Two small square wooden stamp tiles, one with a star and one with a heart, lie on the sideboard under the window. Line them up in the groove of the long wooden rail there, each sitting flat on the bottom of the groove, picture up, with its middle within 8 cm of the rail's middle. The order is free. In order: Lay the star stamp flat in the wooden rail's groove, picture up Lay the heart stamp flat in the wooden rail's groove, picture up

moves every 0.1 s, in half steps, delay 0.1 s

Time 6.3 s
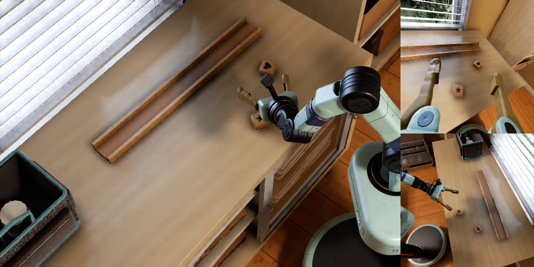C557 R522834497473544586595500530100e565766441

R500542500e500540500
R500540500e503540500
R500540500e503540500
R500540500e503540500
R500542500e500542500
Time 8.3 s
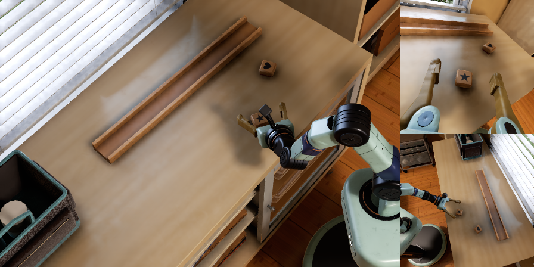C557 R522865499472544585595500531086e563796443

R496538508
R499532506500498500500
R501522502
R500514500
hold
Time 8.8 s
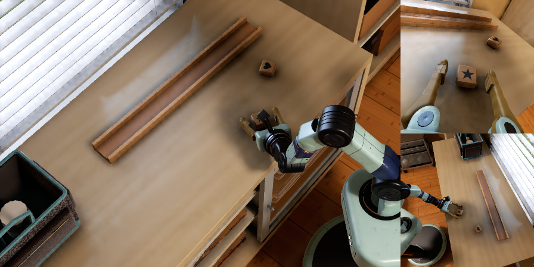C557 R521873501472544585595500531076e557801445

R500502500
R500500500500500500460
R500500500500500500460
R500502500500500500460
hold
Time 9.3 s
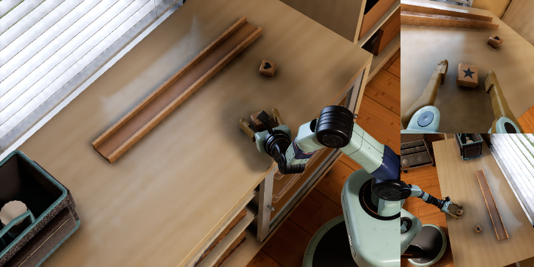C557 R521873501472544585595500531070e557801445

R500500500500500500472
hold
hold
R500500500500500500491
hold
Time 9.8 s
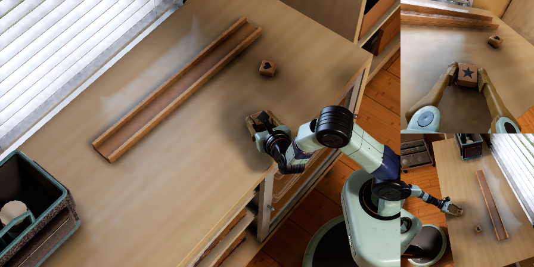C557 R521874501472544585595500531039e557801445

hold
hold
hold
R500488503500504500500
R496476508502506499500
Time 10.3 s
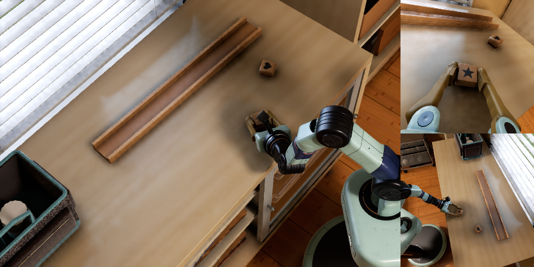C557 R521873501472544586595500531039e558801445

R485462517500508500500
R473452528499510498500
R460454540498506497500
R449466549496500498500
R443478554495494496500
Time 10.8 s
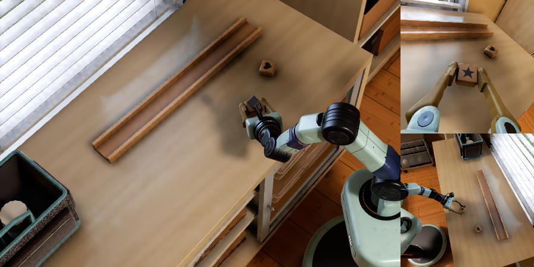C557 R514863508479546586597498524039e560799447

R441486555495488496500
R443490554495484496500
R443494554493482498500
R446500551494480499500
R448502550496478498500
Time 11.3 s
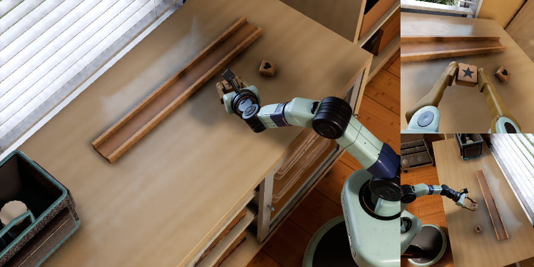C557 R499860523472552580594497535039e556807456

R451504548497476500500
R453504544498476501500
R456506538501476504500
R460506536502476506500
R461506535505478506500
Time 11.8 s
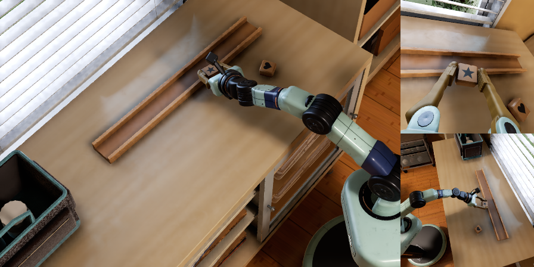C557 R487861534455554572584498554039e553817465

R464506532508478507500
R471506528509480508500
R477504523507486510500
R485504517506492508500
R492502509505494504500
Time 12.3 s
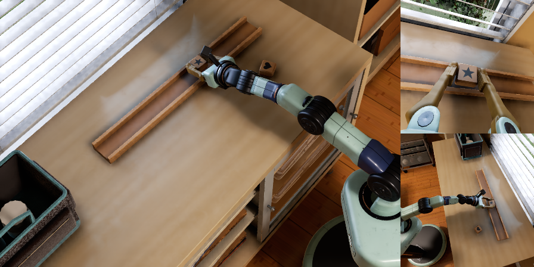C557 R479862542441546566574500567039e553828470

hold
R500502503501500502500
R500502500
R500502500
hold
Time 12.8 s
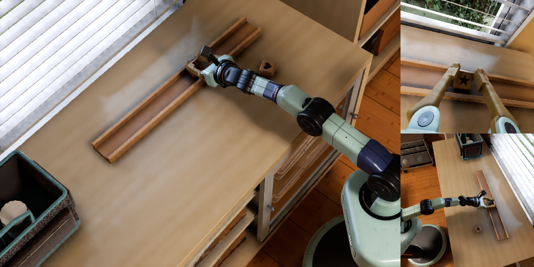C557 R478862542439543566573500568030e553829470

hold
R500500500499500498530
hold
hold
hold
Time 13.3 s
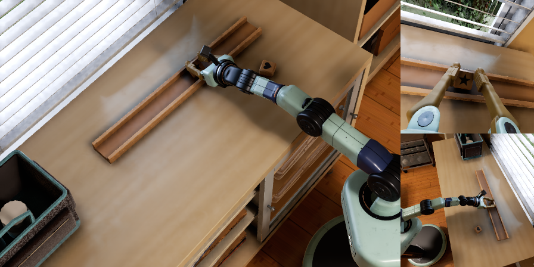C557 R478863542439544566573500568030e553830471

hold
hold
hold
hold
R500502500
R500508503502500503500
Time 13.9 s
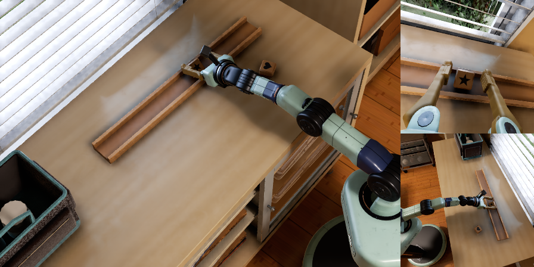C557 R478863542439544566573500568060e553830471

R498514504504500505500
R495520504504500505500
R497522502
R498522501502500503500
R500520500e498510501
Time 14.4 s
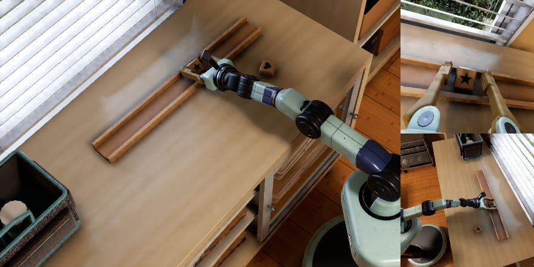C557 R478868543438540567573500568060e552834471

R499514498e499502498
R499508498e497500500
hold
R500502500
hold
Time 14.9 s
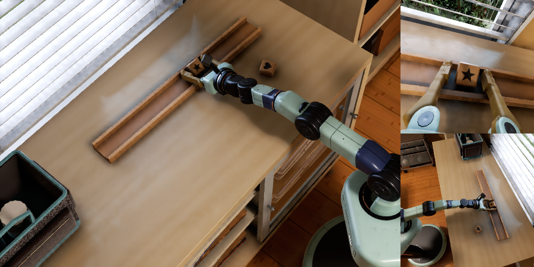C557 R477870543437540567573500568060e552835471

R500500500500500500471
hold
hold
hold
hold
hold
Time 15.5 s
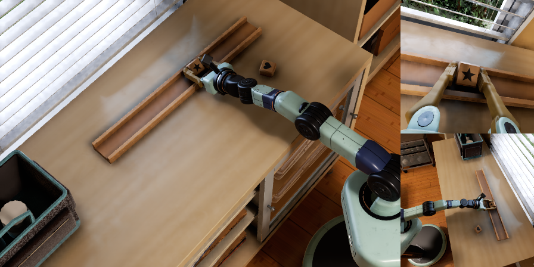C557 R477870543437540567573500568039e552835471

hold
R500500500500500500492
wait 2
R502498499499500498500
R503496498498498497500
R506496498496498495500
R505498496494498492500e503494500
R505502496492498493500
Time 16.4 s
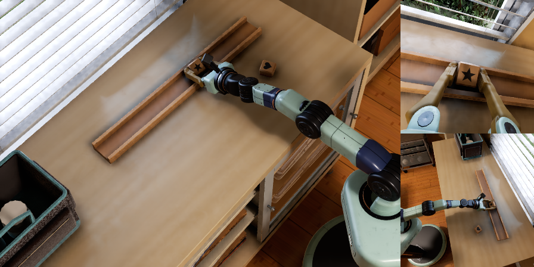C557 R478869543438542566573500569039e552832471

R501500492492496493500
R502498493494496492500
R502504496495498494500
R500504497496498498500
hold
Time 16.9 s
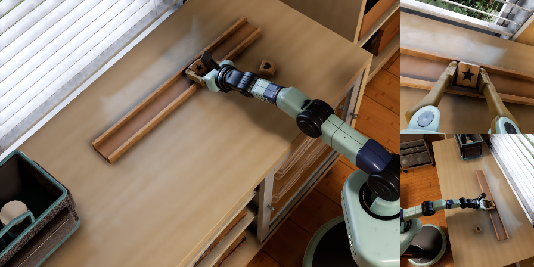C557 R479870542439549562571500570039e553833472

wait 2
R500500500500500500509
hold
R500500500500500500515
R500500500500500500512
hold
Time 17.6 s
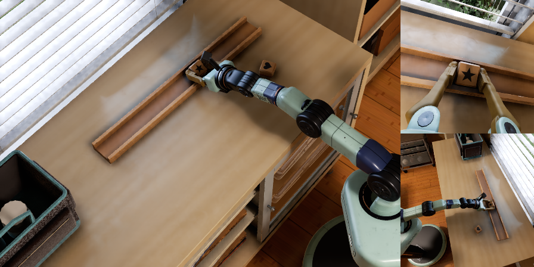C557 R479870542439549562571500570045e553833472

hold
hold
hold
R502492499501500502500
R503482500504500502500
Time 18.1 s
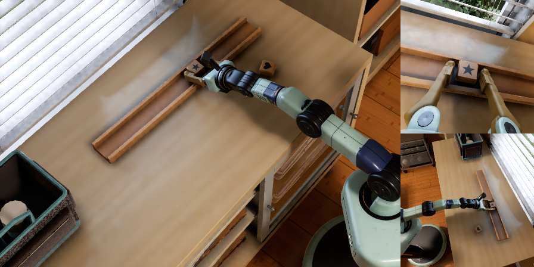C557 R479870542439549562571500570051e553832472

R508466501505498504504
R513456500506498505512
R523456500503498508500
R528464501503498510525
R537470502503498510500
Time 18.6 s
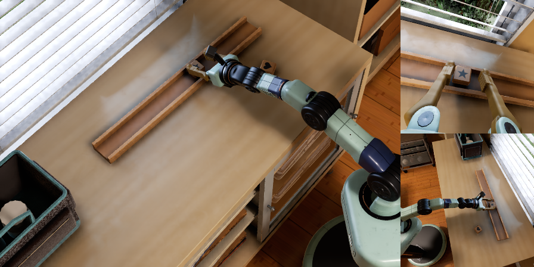C557 R483861542435543563570501571055e557820471

R546474505503500510500
R555480506508496507500
R560486507511488501500
R565494506509484498500
R565500503505482496500
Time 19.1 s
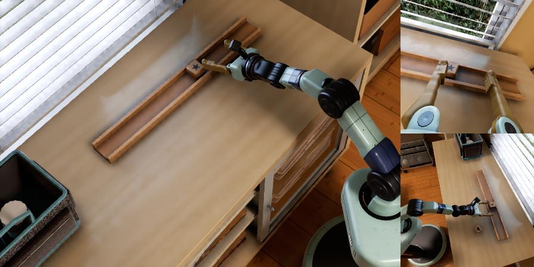C557 R497855543429535561565500576076e567809472

R568504500502478496500
R573510500500476497500
R581518501498474497500
R586522500496474498500
R583524500497476500500
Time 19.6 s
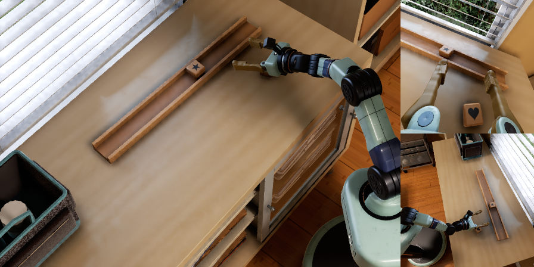C557 R517857542418536545548498588076e580807477

R570524499498480501500
R550518499498486501500
R530512500498492501500
R514508499500496500500
hold
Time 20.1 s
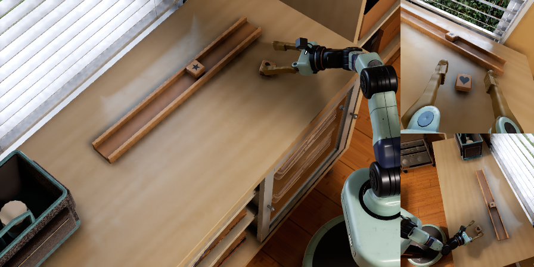C557 R531862542413535533535500594076e588811481

hold
hold
hold
R494510505
R486520505
R485530507
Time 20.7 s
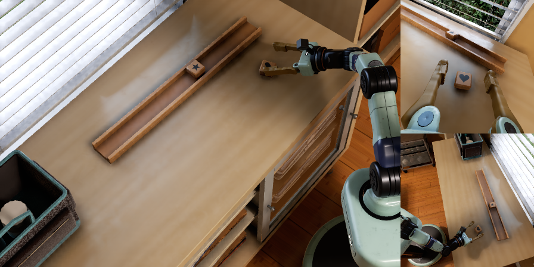C557 R530864542413536533535500594076e587813482

R488536507
R491536504500498500500
R494530502
R498522501
R500514500
